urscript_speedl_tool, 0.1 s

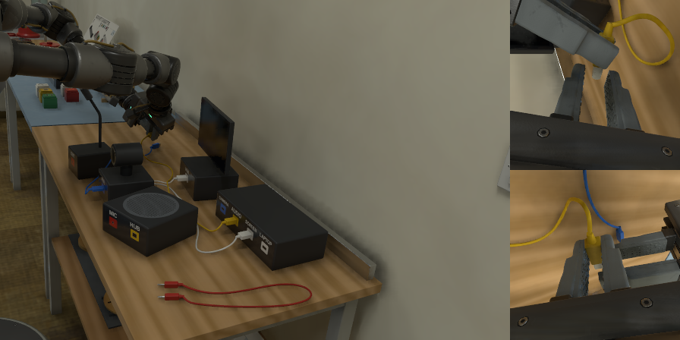R -256 530 1495, -20 82 53, -73 -49 48, 14. L -248 528 1526, 73 51 -47, -42 86 28, 22. Base. Camera 635, 4 38 92, 99 -12 0

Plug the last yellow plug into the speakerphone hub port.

speedl(in_tool([0.080, -0.076, -0.092, 0.15, -0.02, -0.07]), a=5) # right
rq_move(255) # right
speedl(in_tool([0.032, -0.074, -0.076, -0.08, -0.01, 0.10]), a=5) # left
rq_move(204) # left
set_base([0.000, 0.000, 0.00])
